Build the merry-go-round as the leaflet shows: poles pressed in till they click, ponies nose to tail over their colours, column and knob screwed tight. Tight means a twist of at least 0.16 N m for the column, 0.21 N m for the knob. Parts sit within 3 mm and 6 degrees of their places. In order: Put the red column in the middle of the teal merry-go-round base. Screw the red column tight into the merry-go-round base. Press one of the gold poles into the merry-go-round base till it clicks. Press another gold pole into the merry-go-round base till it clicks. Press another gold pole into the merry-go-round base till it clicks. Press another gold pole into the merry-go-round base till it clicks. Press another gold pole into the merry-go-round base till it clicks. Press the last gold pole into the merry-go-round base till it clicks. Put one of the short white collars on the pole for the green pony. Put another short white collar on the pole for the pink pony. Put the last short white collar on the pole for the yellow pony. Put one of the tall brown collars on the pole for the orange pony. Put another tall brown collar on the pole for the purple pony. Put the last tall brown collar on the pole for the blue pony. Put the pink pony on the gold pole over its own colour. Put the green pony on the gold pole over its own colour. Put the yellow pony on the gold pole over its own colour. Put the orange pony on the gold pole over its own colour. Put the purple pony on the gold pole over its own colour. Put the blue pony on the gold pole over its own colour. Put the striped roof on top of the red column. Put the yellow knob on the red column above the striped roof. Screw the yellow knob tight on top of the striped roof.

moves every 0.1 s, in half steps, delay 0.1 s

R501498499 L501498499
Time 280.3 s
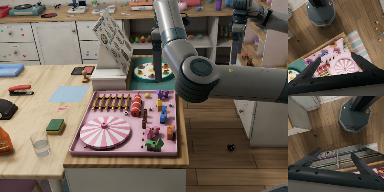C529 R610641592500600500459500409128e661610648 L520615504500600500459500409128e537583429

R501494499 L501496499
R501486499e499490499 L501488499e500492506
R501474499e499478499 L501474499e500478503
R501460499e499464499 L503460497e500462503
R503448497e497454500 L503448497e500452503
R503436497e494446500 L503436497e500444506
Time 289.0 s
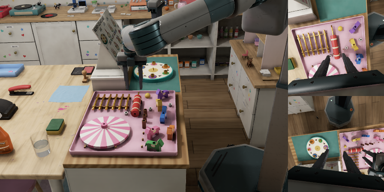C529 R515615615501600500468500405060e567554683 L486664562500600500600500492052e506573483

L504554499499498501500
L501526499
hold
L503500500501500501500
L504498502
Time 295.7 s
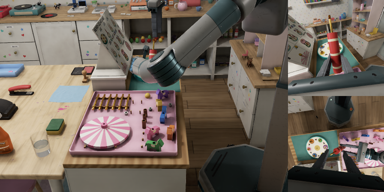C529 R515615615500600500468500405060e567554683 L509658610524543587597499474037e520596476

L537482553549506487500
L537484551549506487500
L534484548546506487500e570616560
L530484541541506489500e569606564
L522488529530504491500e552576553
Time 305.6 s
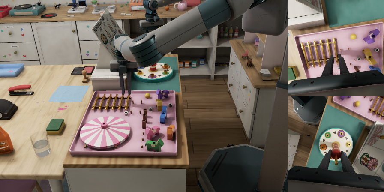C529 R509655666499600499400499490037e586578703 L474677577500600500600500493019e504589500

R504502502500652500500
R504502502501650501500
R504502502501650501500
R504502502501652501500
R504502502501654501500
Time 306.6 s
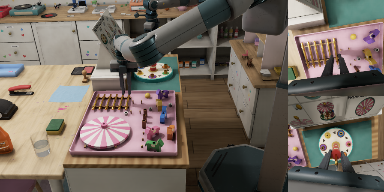C529 R509655666500600501544499590037e587589700 L474677577500600500600500493019e504589500

R503502503501658499500
R501502504501658499500
R503502503501658499500
R503502503501660499500
R503502503501660499500e500542467
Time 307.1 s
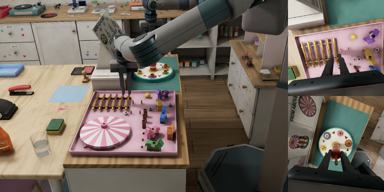C529 R509655665501600500600499501037e588595696 L474677577500600500600500493019e504589500

R504502504501656499500
R504502504499618499500
R504502504499572499500
hold
hold
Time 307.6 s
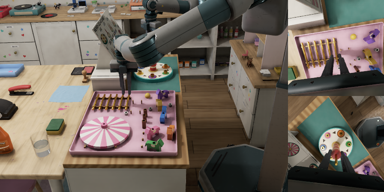C529 R508655666501600499562499421037e589602691 L474677577500600500600500493019e504589500

hold
hold
hold
R503498500500500500500
hold
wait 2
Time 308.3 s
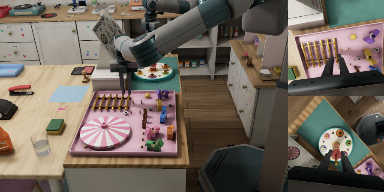C529 R508655666501600499557499418037e589603691 L474677577500600500600500493019e504589500

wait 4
R503498500500500500514
R503498500500500500511
hold
hold
R503498500500494500500
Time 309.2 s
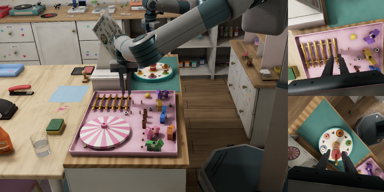C529 R508655666501600500557499418048e588602691 L474677577500600500600500493019e504589500

R504500502500458500500
R504502504500412500500
R504500504500374500500
R503498503500358500500
R504498502500350500500
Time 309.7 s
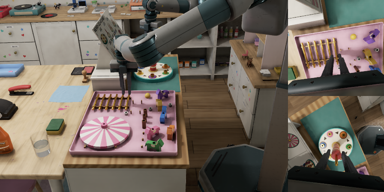C529 R509656666501600500584499445048e588600693 L474677577500600500600500493019e504589500

R504496502500348500500
R504496502497348500500
R504496502497348500500
R503496500497348500500
R503498500499348501500
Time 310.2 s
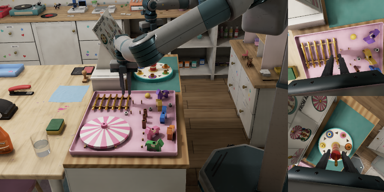C529 R509656666501600501589499546048e587592698 L474677577500600500600500493019e504589500

R503498500500348500500
R504498502500350500500
R504498502500348500500
R504498502499348501500e496480507
R503496500497348500500
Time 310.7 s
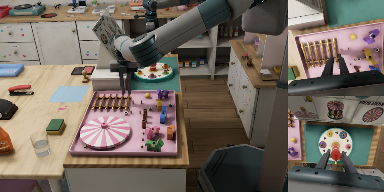C529 R509656666500600501503499600048e587585701 L474677577500600500600500493019e504589500

R503496500499348499500
R503496500500348500500
R503496503500348500500
R504496502500348500500
R503498500499348499500
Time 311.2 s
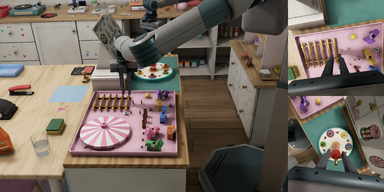C529 R509655666499600501414499551048e586580702 L474677577500600500600500493019e504589500

R503498500499348499500
R503498500500348500500
R503498500500348500500
R503498500500348500500
R503498500500348500500
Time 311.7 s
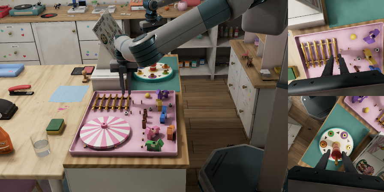C529 R509655666500600500414500449048e585576703 L474677577500600500600500493019e504589500

R504498502500354500500
R504496502500392500500
R504498502500436500460
R503498500500474500460
R504500502500492500464
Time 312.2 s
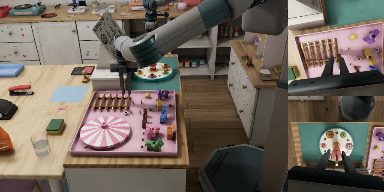C529 R509655666500600500481500402047e584573704 L474677577500600500600500493019e504589500

R504498504500498500500
R503498503500504500500
R503500503500542500500
R503502503500590500500
R503502503500628500500e502526493
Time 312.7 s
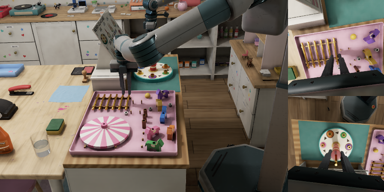C529 R509655666500600500483500401036e584573703 L474677577500600500600500493019e504589500

R503502503500646500500
R503502503500652500500
R501502504500654500500
R501502504500654500500
R501502504500654500500
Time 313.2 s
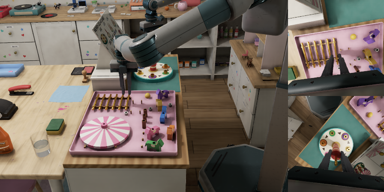C529 R509655666500600500410500457036e585577703 L474677577500600500600500493019e504589500

R501502504500654500500
R501502504500654500500
R503502503500654500500
R503502503500656500500
R503504503500656500500
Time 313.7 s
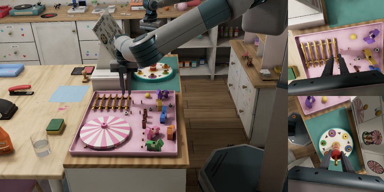C529 R509655666500600500418500558036e586581702 L474677577500600500600500493019e504589500

R503504503500656500500
R503504503500654500500
R501504504500654500500
R503504503500654500500e503538483
R503504503500656500500
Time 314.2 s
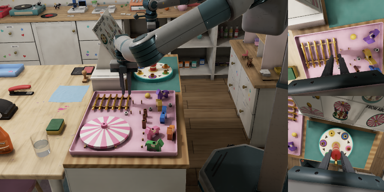C529 R509656666500600500501500600036e587586701 L474677577500600500600500493019e504589500

R503504503500656500500
R503504503500656500500
R503504503500654500500
R503504503500654500500
R503504503500654500500
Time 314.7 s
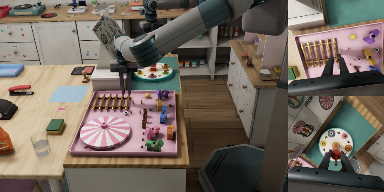C529 R509656666500600500592500538036e588593698 L474677577500600500600500493019e504589500

R503504503500656500500
R503502503500656500500
R503502503500650500500
R503502503500612500500
R503502503500566500500
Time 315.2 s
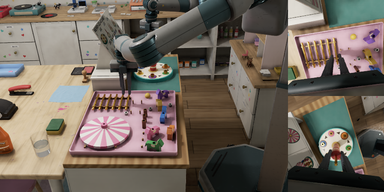C529 R509656666500600500578500438036e589600694 L474677577500600500600500493019e504589500

hold
hold
hold
hold
R503498500500500500500
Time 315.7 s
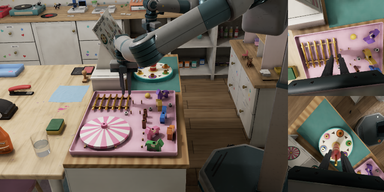C529 R509656666500600500558500418036e589601692 L474677577500600500600500493019e504589500

hold
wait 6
R503498500500500500514
R503498500500500500512
hold
hold
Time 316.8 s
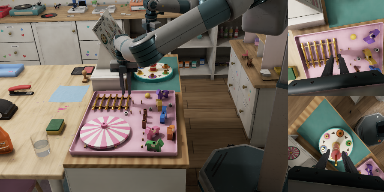C529 R509656666500600500558500419050e589602692 L474677577500600500600500493019e504589500

R503498500500494500500
R503500500500454500500
R503502503500408500500
R503502503500374500500
R503500503499358501500
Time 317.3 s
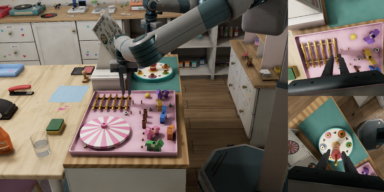C529 R509656666500600500568500427048e589600693 L474677577500600500600500493019e504589500

R504498502499352501500
R503498500499348501500
R504496499500348500500
R504496499500348500500
R503496500500348500500
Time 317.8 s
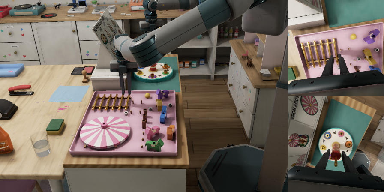C529 R509656666500600500596500528048e588593698 L474677577500600500600500493019e504589500

R503498500500348500500
R503498500499348501500
R503498503497348500500
R503498503500348500500
R503496500500348500500
